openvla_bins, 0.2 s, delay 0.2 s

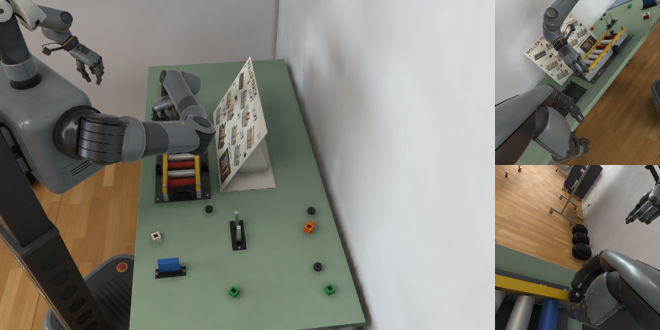R -308 -154 1636, 0 68 73, -96 -19 18, 22, tips 13 28 123, 25 66 123, 6 67 123, -14 43 56. L -585 -326 1654, 0 69 73, -98 -15 14, 14, tips 17 -25 124, 25 -67 125, 6 -44 75, -13 -41 66. Base. Camera 1932, 1 -69 -72

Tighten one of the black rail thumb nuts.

128 128 127 128 114 117 65 129 127 128 128 129 128 128 125 127 128 127 135 128 128 128 128 128 128 38 128 128 128 128 128 128 128 128 128 128 128 128 128 128 128
